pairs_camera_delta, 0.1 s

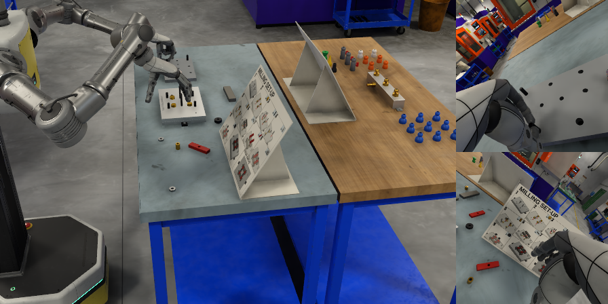R -191 -175 1701, -1 84 54, 99 -8 14, 104, tips 9 -10 133, 25 112 135, 7 113 135, -11 113 131. L -287 -424 2511, 4 83 56, -87 31 -39, 0, tips 18 -40 122, 19 -62 123, 7 -47 77, -11 -43 69. Base. Camera 1035, 0 -84 -54

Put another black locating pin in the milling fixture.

R: position x=+0 y=+0 z=+0 rotation rx=+0.1 ry=+0.0 rz=+0.0 | L: position x=+0 y=-9 z=-8 rotation rx=+0.1 ry=+0.0 rz=+0.0 thumb thumb_x=+0 thumb_y=-4 thumb_z=-1 index index_x=+0 index_y=+4 index_z=-2 middle middle_x=+0 middle_y=+0 middle_z=-2 ring ring_x=+0 ring_y=+0 ring_z=-3
